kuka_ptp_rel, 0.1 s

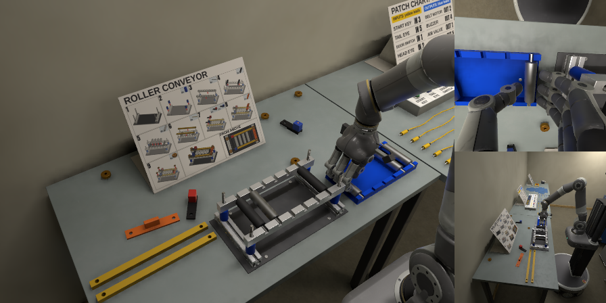R joints 14 11 -11 125 -8 52 -134, 437 -160 853, 0 3 -100, -2 100 3, 29, tips 0 -28 176, 30 26 178, 0 25 179, -30 25 178. Torso joints 629. Base. Camera -20 523 1635, 64 -38 -67, -52 -85 -1

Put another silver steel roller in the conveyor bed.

PTP_REL {A1 -0.34, A2 0.38, A3 0.04, A4 0.55, A5 -0.41, A6 -1.28, A7 0.78}
GRIP(28.8)
